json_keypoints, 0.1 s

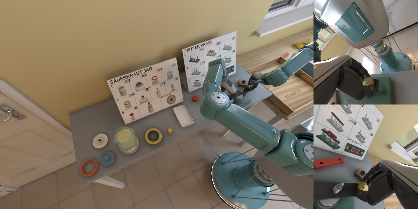R 447 -81 117, 0 0 -100, 78 -62 0, 20, tips 16 29 124, 20 65 126, 4 63 125. L 453 122 117, -1 0 -100, 81 59 0, 19, tips 17 -30 124, 21 -65 125, 4 -65 124. Base. Camera 157 680 846, 50 -21 -84, -43 -90 -4
{"right": {"points": [446.9, -80.5, 237.1, 431.8, -68.0, 117.0, 463.2, -93.2, 117.2], "thumb": [15.6, 28.8, 123.8], "index": [19.9, 65.0, 125.7], "middle": [4.2, 63.2, 125.3]}, "left": {"points": [453.5, 121.5, 237.1, 468.8, 133.2, 117.1, 437.0, 110.0, 117.2], "thumb": [17.4, -30.4, 123.6], "index": [21.0, -64.6, 124.6], "middle": [3.9, -65.1, 124.5]}, "base": [0.0, 0.0, 0.000]}

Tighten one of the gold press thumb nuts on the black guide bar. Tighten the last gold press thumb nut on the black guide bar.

{"right": {"points": [447.1, -81.2, 236.1, 442.2, -70.6, 116.0, 455.1, -92.6, 116.2], "thumb": [16.6, 43.8, 119.8], "index": [19.9, 53.0, 122.7], "middle": [4.2, 58.2, 123.3]}, "left": {"points": [456.5, 118.4, 237.1, 467.9, 122.0, 117.1, 444.0, 115.5, 117.2], "thumb": [15.4, -43.4, 119.6], "index": [21.0, -56.6, 122.6], "middle": [3.9, -60.1, 123.5]}}
